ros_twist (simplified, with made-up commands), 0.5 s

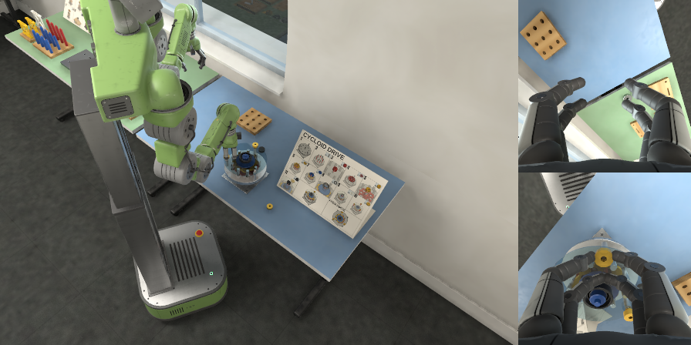R 332 112 140, 0 -1 -100, 19 98 -1, 19, tips 18 -19 146, 18 17 145, -18 5 141, -18 -5 142. L 281 519 350, 1 0 -100, -100 6 -1, 56, tips 19 36 146, 18 -36 146, -18 -36 146, -18 36 146. Base. Camera 17 -1002 1462, 24 58 -78, 94 -34 4

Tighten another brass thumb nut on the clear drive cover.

right_twist: {linear: {x: -0.001, y: -0.005, z: 0.000}, angular: {x: 0.00, y: 0.00, z: -0.34}}
right_gripper: {position: 0.004}
right_thumb: {thumb_x: 0.000, thumb_y: 0.000, thumb_z: 0.000}
right_index: {index_x: 0.000, index_y: 0.000, index_z: 0.000}
right_middle: {middle_x: 0.000, middle_y: 0.000, middle_z: 0.000}
right_ring: {ring_x: 0.000, ring_y: 0.000, ring_z: 0.000}
left_twist: {linear: {x: 0.001, y: 0.000, z: 0.000}, angular: {x: 0.00, y: 0.00, z: 0.00}}
left_gripper: {position: 0.056}
left_thumb: {thumb_x: 0.000, thumb_y: 0.000, thumb_z: 0.000}
left_index: {index_x: 0.000, index_y: 0.000, index_z: 0.000}
left_middle: {middle_x: 0.000, middle_y: 0.000, middle_z: 0.000}
left_ring: {ring_x: 0.000, ring_y: 0.000, ring_z: 0.000}
cmd_vel: {linear: {x: 0.000, y: 0.000}, angular: {z: 0.000}}
